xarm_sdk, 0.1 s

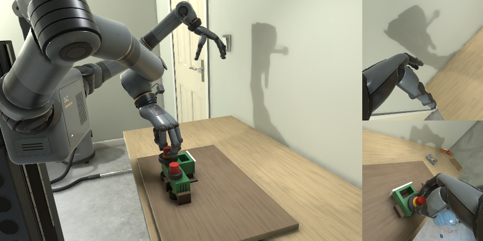R 416 -136 116, 0 0 -100, 64 -77 0, 33, tips 17 22 123, 26 71 125, 6 71 124, -13 40 66. L 626 325 330, 0 0 -100, -100 0 0, 96, tips 17 13 122, 29 -106 123, 6 -107 125, -18 -107 121. Camera 427 -826 428, 5 95 -32, 100 -7 -5
right.set_servo_cartesian([416.4, -136.0, 115.9, -179.8, 0.1, 39.6])
right.set_gripper_position(289)
right.move_thumb(16.8, 22.2, 123.4)
right.move_index(25.7, 71.2, 124.6)
right.move_middle(5.6, 71.4, 124.2)
right.move_ring(-13.1, 40.2, 66.4)
left.set_servo_cartesian([626.1, 324.7, 329.8, 179.9, 0.2, -90.1])
left.set_gripper_position(850)
left.move_thumb(16.9, 12.6, 122.0)
left.move_index(29.1, -106.0, 123.5)
left.move_middle(5.6, -106.9, 124.6)
left.move_ring(-18.0, -107.0, 121.0)

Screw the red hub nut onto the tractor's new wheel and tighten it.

right.set_servo_cartesian([416.5, -135.9, 115.7, -179.8, 0.1, 67.1])
right.set_gripper_position(286)
right.move_thumb(16.8, 22.3, 123.4)
right.move_index(25.2, 70.6, 124.5)
right.move_middle(5.6, 71.3, 124.2)
right.move_ring(-13.2, 40.2, 66.5)
left.set_servo_cartesian([626.1, 324.3, 329.8, 179.9, 0.2, -90.0])
